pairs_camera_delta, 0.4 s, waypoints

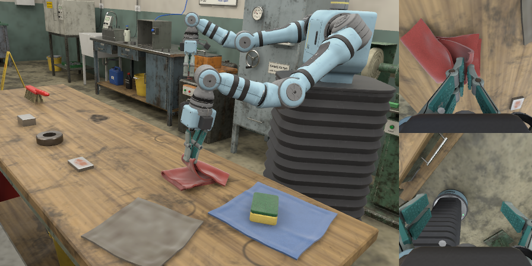R -44 -264 1537, -5 94 34, 4 -34 94, 120. L -28 65 993, -21 92 34, -81 3 -59, 5. Camera 484, 5 -94 -34

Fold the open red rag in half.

R: position x=+1 y=+0 z=+0 rotation rx=+0.0 ry=+0.1 rz=-0.1 grip=+1 | L: position x=-14 y=+17 z=-4 rotation rx=-2.4 ry=-0.6 rz=+0.9 grip=-1
